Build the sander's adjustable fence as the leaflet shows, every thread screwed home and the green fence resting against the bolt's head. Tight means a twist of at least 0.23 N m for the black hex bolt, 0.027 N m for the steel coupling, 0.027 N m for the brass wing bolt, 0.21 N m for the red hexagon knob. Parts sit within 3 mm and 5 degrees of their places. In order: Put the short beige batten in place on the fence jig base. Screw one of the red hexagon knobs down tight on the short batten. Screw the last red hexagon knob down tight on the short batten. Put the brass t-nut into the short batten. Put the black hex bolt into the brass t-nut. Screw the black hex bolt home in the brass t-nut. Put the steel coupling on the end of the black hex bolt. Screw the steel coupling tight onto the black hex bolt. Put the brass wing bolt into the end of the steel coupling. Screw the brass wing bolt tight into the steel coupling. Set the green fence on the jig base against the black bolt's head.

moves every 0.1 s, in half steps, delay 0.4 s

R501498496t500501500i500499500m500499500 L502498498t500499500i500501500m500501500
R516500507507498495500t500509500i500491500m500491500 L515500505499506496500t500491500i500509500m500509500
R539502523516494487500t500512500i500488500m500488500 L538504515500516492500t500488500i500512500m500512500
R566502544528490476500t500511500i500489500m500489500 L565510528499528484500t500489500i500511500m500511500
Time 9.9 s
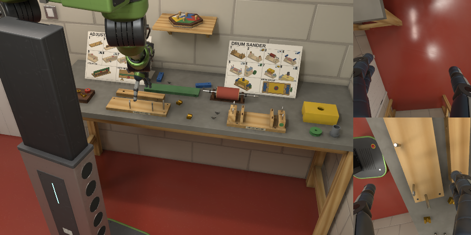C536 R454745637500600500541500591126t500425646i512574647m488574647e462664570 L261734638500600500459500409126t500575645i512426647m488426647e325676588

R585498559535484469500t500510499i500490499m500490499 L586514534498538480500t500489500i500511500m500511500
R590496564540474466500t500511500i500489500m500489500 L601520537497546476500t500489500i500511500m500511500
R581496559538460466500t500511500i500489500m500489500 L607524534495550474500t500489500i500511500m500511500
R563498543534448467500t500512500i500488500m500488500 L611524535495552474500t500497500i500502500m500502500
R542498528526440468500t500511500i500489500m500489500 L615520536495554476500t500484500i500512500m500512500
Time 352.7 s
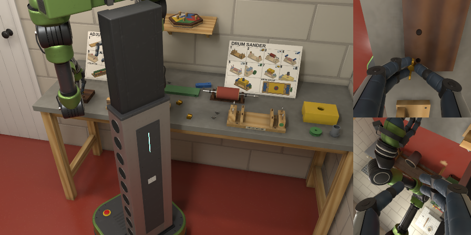C536 R399706664443552437575564484026t500478646i512521647m488521647e473719622 L363759661499600503535497594004t500512645i512492647m488490647e383718564

L543512448552542520500
L555512451549542523500
L565512451547544524500
L579510448548546525500
L589508445550546527500
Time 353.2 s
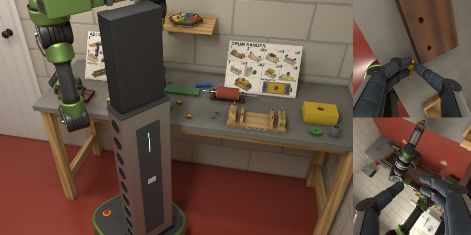C536 R399706664443552437576564484026t500478646i512521647m488521647e473719622 L365762649501592540563469571004t500512645i512492647m488490647e393718541

L595504445551544526500
L595500445554542526500
L589496445557538524500
L586494444559534522500
L575496446562530520500
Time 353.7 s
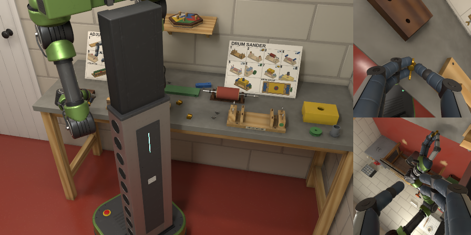C536 R399706664443552437576564484026t500478646i512521647m488521647e473719622 L380764639503573569587464534004t500512645i512492647m488490647e403712523

L563498450564528516500
L552500456568522512500
L545502464567516508500
L543514474558504505500
L542524482541492503500
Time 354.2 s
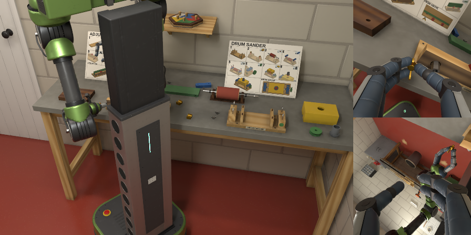C536 R399706664443552437576564484026t500478646i512521647m488521647e473719622 L398763629514541590596473497004t500512645i512492647m488490647e408706511

L534526501522490503500
L525520519
L515510522
hold
L505500506
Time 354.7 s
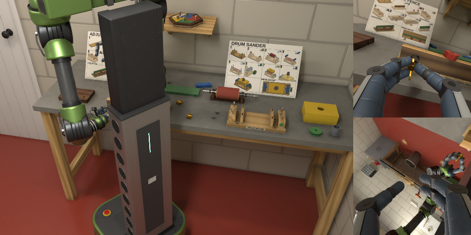C536 R399706664443552437575564484026t500478646i512521647m488521647e473719622 L408764623518503598597482483004t500512645i512492647m488490647e403707511

hold
hold
hold
L501498502500502500500
L502500506500506500500m500505498
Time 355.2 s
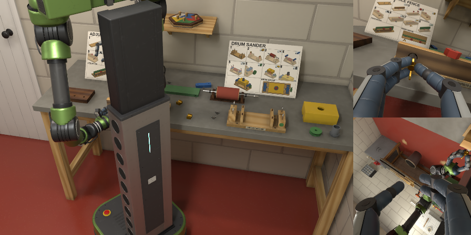C536 R399706664443552437576564484026t500478646i512521647m488521647e473719622 L410766626516501599597483484004t500512645i512492647m488490647e391709511

L502500509500508500500
hold
L502500506
L501500504
L501498504
L501498504
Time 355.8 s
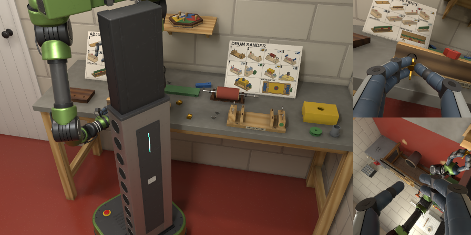C536 R399706664443552437576564484026t500478646i512521647m488521647e473719622 L410766627519501598597483482004t500512645i512492647m488490646e392710513

L501498507
L501500507
L501500507
L502498499
hold
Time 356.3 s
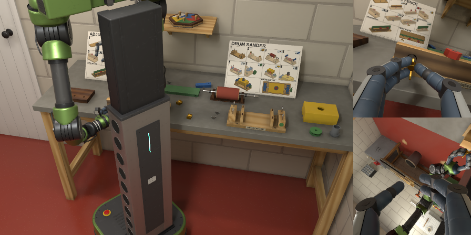C536 R399706664443552437576564484026t500478646i512521647m488521647e473719622 L410766628520501598597483481004t500512645i512492647m488490646e393710514

hold
L500500500
hold
hold
L500500500505500529500
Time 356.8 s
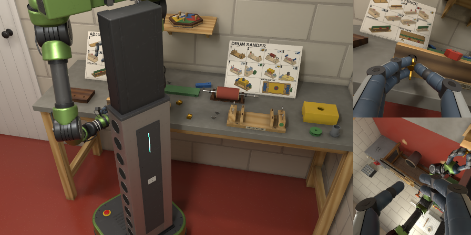C536 R399706664443552437576564484026t500478646i512521647m488521647e473719622 L410766628520501598597483481004t500512645i512492647m488490646e392710514

L500500500512500557500
L500500500518500580500
L500500500519500582500
L500500497512500560500
L499500496506500533500
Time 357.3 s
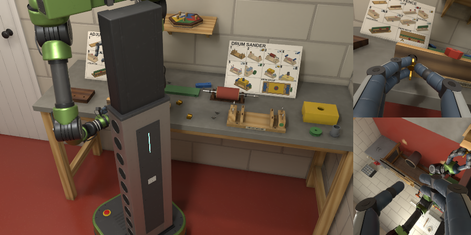C536 R399706664443552437576564484026t500478646i512521647m488521647e473719622 L410766628520501598598490480004t500512645i512492647m488490646e393710514

L499500496502500512500
L499500496
hold
hold
hold
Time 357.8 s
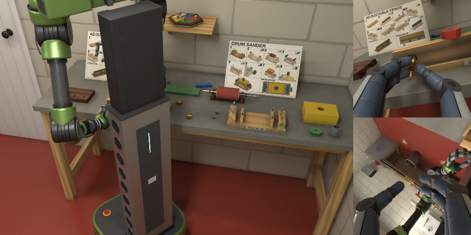C536 R399706664443552437576564484026t500478646i512521647m488521647e473719622 L410766628520500598592534481004t500512645i512492647m488491646e392708509

Lt500498499i500502499m500502499
Lt500499500i500500501m500499500
Lt500501500i500498500m500498500
Lt500503500i500497500m500497500
Lt500504500i500496500m500496500
Lt500508500i500490500m500492500
Lt500515500i500483500m500484500
Lt500521500i500476500m500477501
Lt500526500i500473500m500473501
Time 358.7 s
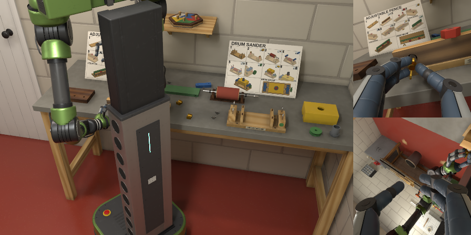C536 R399706664443552437576564484026t500478646i512521647m488521647e473719622 L410766628520500598592535481007t500514646i512490647m488489646e392708509

Lt500527500i500472500m500472500
Lt500528499i500472499m500472499
Lt500527499i500475499m500475499
Lt500519500i500477499m500477499
Lt500513500
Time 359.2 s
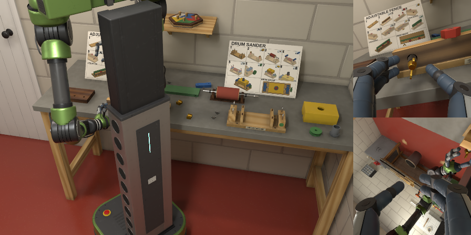C536 R399706664443552437576564484026t500478646i512521647m488521647e473719622 L410766628520500598592535481053t500537646i512466647m488466647e392708509

hold
Li500498500m500498500
hold
hold
L493494501
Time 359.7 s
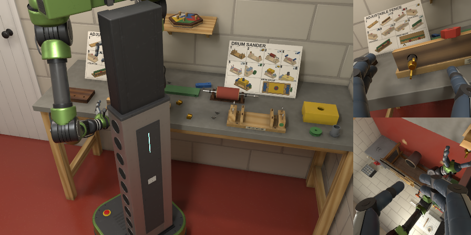C536 R399706664443552437576564484026t500478646i512521647m488521647e473719622 L410766628520500598592534481126t500573646i512428647m488428646e392708509

L477488503
L463482504500502500500
L455482505
L458484505
L462488507500502500500
L469490506
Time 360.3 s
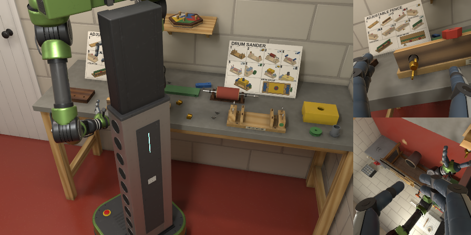C536 R399706664443552437576564484026t500478646i512521647m488521647e473719622 L409765628520500598592535481126t500576646i512426647m488426646e394708509

L475492504502502499500
L484496502
hold
hold
hold
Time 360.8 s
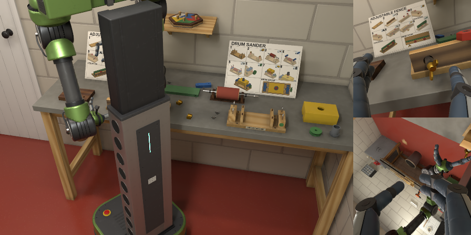C536 R399706664443552437576564484026t500478646i512521647m488521647e473719622 L401762630521500598592534480126t500576646i512426647m488426646e407709515

L496498501
L490498503
L484506505
L479516506
L472518507
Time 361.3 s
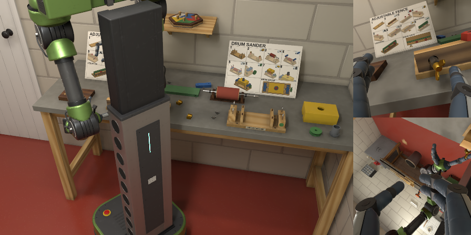C536 R399706664443552437576564484026t500478646i512521647m488521647e473719622 L398762630522500598592534480126t500576646i512426647m488426646e408709517

L468512508
L465500507
L465486510t500499500
L472474507
L481466505
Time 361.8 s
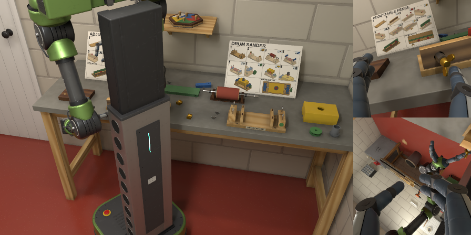C536 R399706664443552437576564484026t500478646i512521647m488521647e473719622 L394764631522499598592534480126t500576646i512426647m488426646e409711522

L496462501
L509462498
L522468495
L531476494
L537490491t500500499
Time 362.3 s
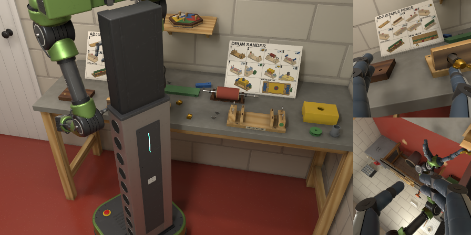C536 R399706664443552437576564484026t500478646i512521647m488521647e473719622 L388760633522500598592534480126t500575646i512426647m488426646e410712526

L537502489
L533516489
L525526490
L515536493t500501500
L503538498
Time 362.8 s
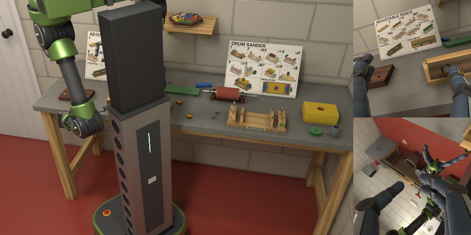C536 R399706664443552437576564484026t500478646i512521647m488521647e473719622 L393755632522500598592534480126t500574646i512426647m488426646e411710521

L490536503t500501500
L479528506t500501500
L471518508
L466508509
L465494507
